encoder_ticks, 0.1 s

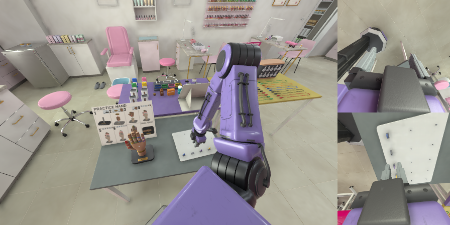R joints 144 33 -33 129 -32 -6 -71, 276 -440 133, 0 1 -100, 88 -48 -1, 19. L joints 123 113 79 132 34 148 -122, 298 439 370, 0 0 -100, 99 12 0, 94. Torso joints 842. Head -42 45. Camera 110 -54 801, 53 -47 -71, -67 -74 0
3688,2422,1675,3517,1680,1980,1241,19,3445,3330,2948,3550,2435,3735,659,94,842,1570,2560

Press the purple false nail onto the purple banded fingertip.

3629,2490,1651,3467,1637,2027,1202,19,3445,3331,2948,3550,2434,3735,658,94,842,1571,2560
